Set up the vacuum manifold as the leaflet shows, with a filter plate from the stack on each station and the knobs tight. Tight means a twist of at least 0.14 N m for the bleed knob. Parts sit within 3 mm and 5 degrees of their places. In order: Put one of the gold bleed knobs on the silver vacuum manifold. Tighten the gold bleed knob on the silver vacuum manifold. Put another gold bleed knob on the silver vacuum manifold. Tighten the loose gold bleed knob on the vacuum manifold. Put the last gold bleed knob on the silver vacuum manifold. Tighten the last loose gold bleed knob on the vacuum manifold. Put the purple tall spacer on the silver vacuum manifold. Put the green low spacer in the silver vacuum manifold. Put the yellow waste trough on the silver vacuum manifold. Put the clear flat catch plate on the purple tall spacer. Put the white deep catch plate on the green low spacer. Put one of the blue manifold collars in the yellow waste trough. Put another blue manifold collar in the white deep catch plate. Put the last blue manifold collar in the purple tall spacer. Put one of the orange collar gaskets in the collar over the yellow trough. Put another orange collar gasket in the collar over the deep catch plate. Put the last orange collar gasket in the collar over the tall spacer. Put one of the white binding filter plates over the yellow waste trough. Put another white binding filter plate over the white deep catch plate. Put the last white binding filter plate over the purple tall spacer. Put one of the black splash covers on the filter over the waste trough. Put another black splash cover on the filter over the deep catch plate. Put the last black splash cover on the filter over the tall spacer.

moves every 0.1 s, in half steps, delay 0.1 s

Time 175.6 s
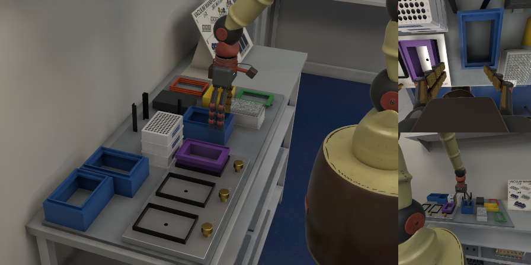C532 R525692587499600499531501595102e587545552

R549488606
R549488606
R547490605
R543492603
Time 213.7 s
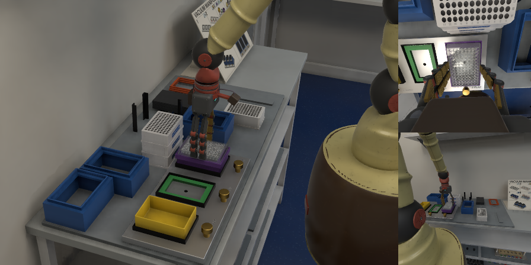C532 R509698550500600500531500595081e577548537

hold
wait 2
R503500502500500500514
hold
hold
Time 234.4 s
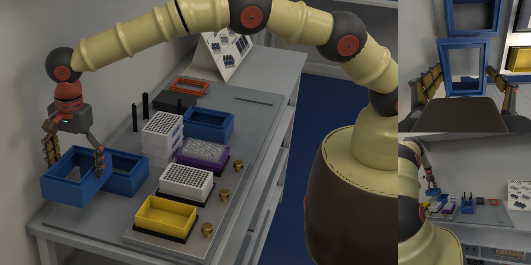C532 R430685504500600500596500474112e533582515

R557476483500458500500
R570488477500446500500
R585498471501436498500
R596500469501428498500
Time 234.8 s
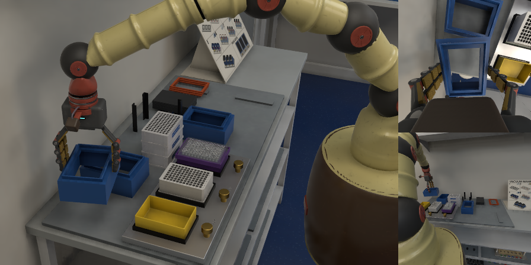C532 R442682500499600500600501506112e542570513

R605500469501422498500
R610498468501418498500
R608500467501420498500
R604500467499424497500
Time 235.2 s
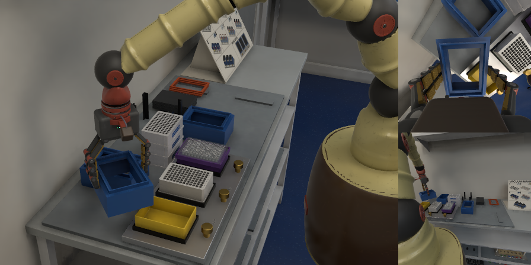C532 R463683492499600501581501559112e556559510

R592500471499432497500
R577500476499440497500
R560500482501452498500
R548500487500464500500
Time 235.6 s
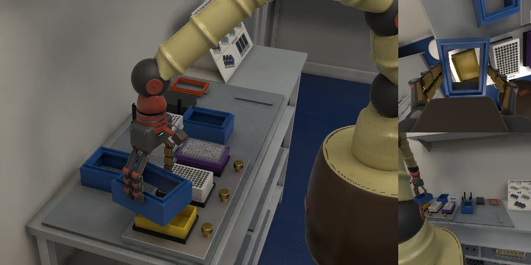C532 R480684485499600500546500589112e566553509

R533502492500476500500
R521506496498486499500
R509508501
R503506502
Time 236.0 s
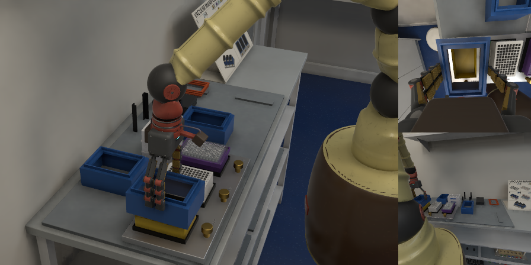C532 R486686483499600500531500595112e568552508

R502502501500500500500
hold
hold
hold
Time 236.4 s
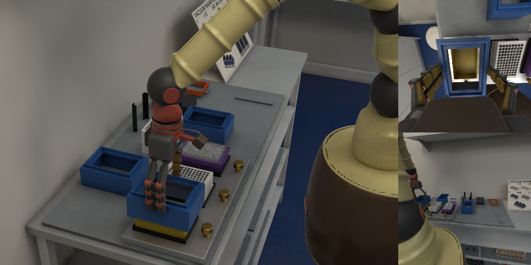C532 R486688483499600500531500595112e567553508

hold
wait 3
R501494503
hold
hold
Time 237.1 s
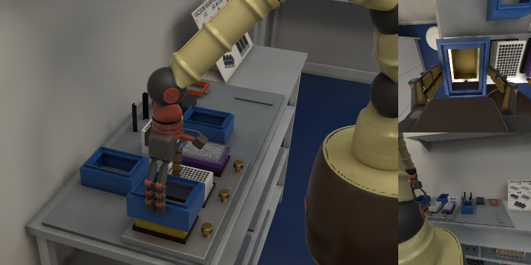C532 R486687483499600500531500595112e567553508

hold
R501500503
R500506504
R500516504
R500520504500500500500
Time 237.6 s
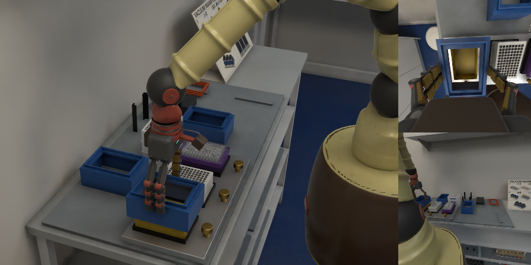C532 R486689483499600500531500595112e566554508

R502526504
R503526502
R503520502
R503512502
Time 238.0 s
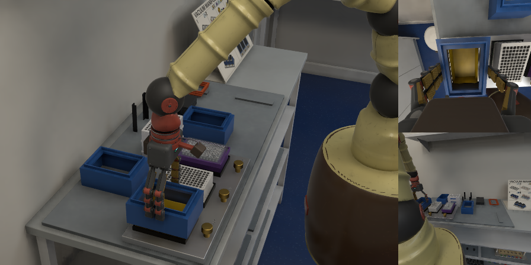C532 R485695484500600500531500595112e563556507

R503508502
R503510502
R502510501
R502512501
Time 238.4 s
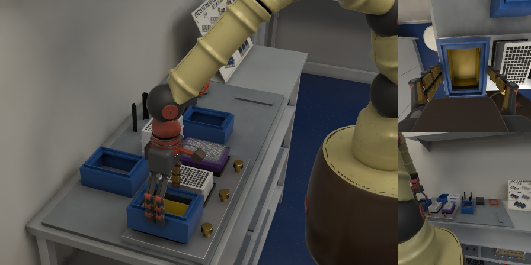C532 R486698484500600500531500595112e562558507

R502510501
R503506502
hold
hold
